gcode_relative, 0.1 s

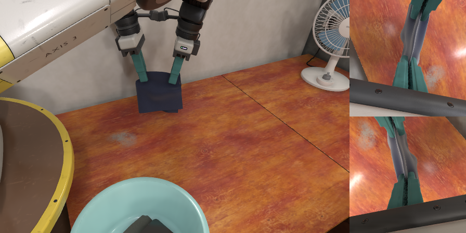R 625 162 166, -19 12 -97, 52 85 0, 4. L 545 211 166, 19 -12 -97, -52 -85 0, 4. Camera 311 -428 547, 38 68 -62, 89 -46 3

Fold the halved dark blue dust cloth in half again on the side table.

T1 G91 G1 X-5.7 Y-4.2 Z-0.2 A0.0 B0.1 C-1.3 S0.2
T2 G91 G1 X-4.3 Y-2.1 Z-0.3 A-0.1 B0.0 C-1.3 S2.7
